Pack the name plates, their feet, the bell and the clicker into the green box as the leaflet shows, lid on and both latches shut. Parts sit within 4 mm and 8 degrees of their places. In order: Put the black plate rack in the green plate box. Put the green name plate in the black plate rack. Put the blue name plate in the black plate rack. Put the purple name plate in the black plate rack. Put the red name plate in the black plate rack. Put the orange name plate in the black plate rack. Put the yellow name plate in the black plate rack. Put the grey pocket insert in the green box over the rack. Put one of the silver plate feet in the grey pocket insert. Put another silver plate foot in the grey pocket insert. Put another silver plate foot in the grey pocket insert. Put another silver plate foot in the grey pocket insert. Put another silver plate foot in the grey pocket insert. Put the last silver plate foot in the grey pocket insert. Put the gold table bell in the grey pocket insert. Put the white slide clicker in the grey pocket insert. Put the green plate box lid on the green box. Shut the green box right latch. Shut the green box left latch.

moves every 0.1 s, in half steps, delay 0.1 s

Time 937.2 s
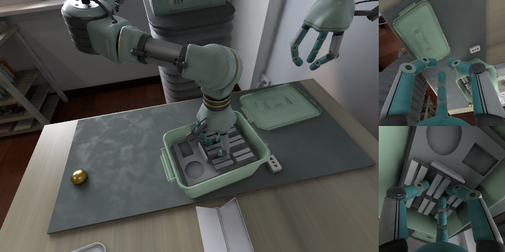C550 R511609331502600496465505594033t500462647i514510647m484510647e446537360 L574571368500600500536500407023t500520646i517490646m483490646e616532421

Rt500497500m500500501
Rt500500501i504503502m501499501
Rt500503500i502503502
Rt500506501i500502502
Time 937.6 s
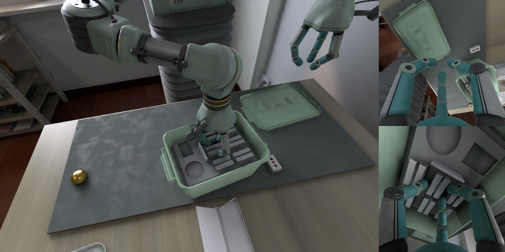C550 R511609331502600495465505594036t500461647i517511647m483511648e446536360 L574571368500600500536500407023t500520646i517490646m483490646e616532421

Rt500507500i498501501
Rt500503500i496501501
Rt500498500i495500500
Rt500494500
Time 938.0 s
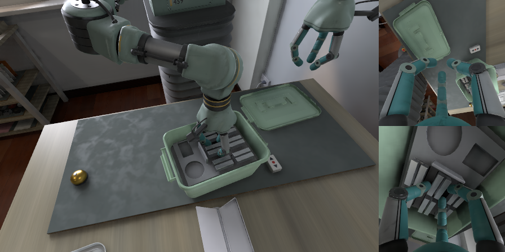C550 R511609331502600496465505594031t500467647i516511648m484510647e446536360 L574571368500600500536500407023t500520646i517490646m483490646e616532421

R497498503t500496500i497500499
Ri502501499
R497492503t500501500i505502500
R498484501i506501499
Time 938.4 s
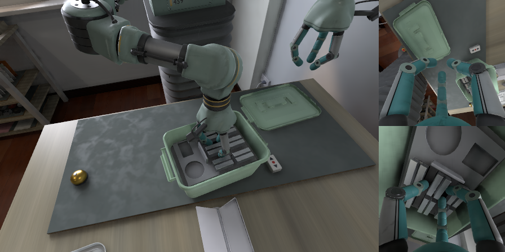C550 R511609331502600496465505594033t500463647i513510647m484510647e446537360 L574571368500600500536500407023t500520646i517490646m483490646e616532421

R498472501i506501500
R499460503
R497442503t500499499i501500500m499500499
R497422505i499499500
